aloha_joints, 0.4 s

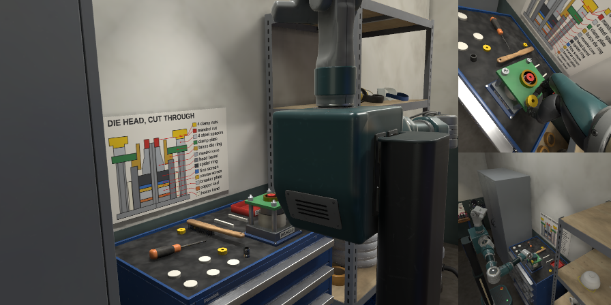R joints 107 103 -111 118 88 -51 -6, 412 -385 154, 0 0 -100, 93 36 0, 11, tips 14 29 124, 15 66 125, 6 45 63, -10 43 56, -22 42 51. Torso joints 849. Base. Camera -297 634 496, 69 -70 -16, -72 -70 -4
[1.860, 1.796, -1.932, 2.068, 1.536, -0.890, -0.110, 0.12, 0.014, 0.029, 0.124, 0.015, 0.066, 0.125, 0.006, 0.045, 0.063, -0.010, 0.043, 0.056, -0.022, 0.042, 0.051, 0.849, 0.000, 0.000, 0.000]

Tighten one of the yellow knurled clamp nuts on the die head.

[1.806, 1.739, -1.914, 2.267, 0.938, -1.122, 1.002, 0.00, 0.019, 0.050, 0.117, 0.019, 0.046, 0.118, 0.006, 0.045, 0.063, -0.010, 0.043, 0.056, -0.021, 0.041, 0.051, 0.848, 0.000, 0.000, 0.000]
